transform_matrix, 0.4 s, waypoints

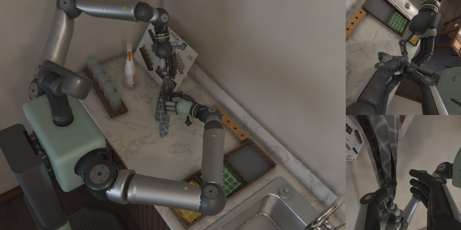R 482 -13 1283, -25 94 -24, -97 -26 1, 28, tips 0 -24 145, 23 22 147, 0 22 146, -23 22 147. L 522 34 1355, -9 -48 -87, -86 -41 32, 0, tips 0 5 146, 23 1 146, 0 -11 149, -23 1 146. Base. Camera -126 -766 2320, 42 49 -76, 81 -59 8
right matrix: 0.055 -0.967 -0.251 0.482 -0.237 -0.256 0.937 -0.013 -0.970 0.008 -0.243 1.283; gripper: 0.028; thumb: 0.000 -0.024 0.145; index: 0.023 0.022 0.147; middle: 0.000 0.022 0.146; ring: -0.023 0.022 0.147
left matrix: 0.506 -0.857 -0.094 0.522 -0.777 -0.406 -0.481 0.034 0.374 0.316 -0.872 1.355; gripper: 0.000; thumb: 0.000 0.005 0.146; index: 0.023 0.001 0.146; middle: 0.000 -0.011 0.149; ring: -0.023 0.001 0.146
base: 0.000 0.000 0.000

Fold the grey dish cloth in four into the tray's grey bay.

right matrix: 0.054 -0.967 -0.250 0.479 -0.237 -0.256 0.937 0.009 -0.970 0.009 -0.243 1.277; thumb: 0.000 -0.025 0.145; middle: 0.000 0.022 0.147; ring: -0.023 0.023 0.147
left thumb: 0.000 -0.001 0.143; index: 0.023 0.002 0.146; middle: 0.000 -0.002 0.146; ring: -0.023 0.002 0.146
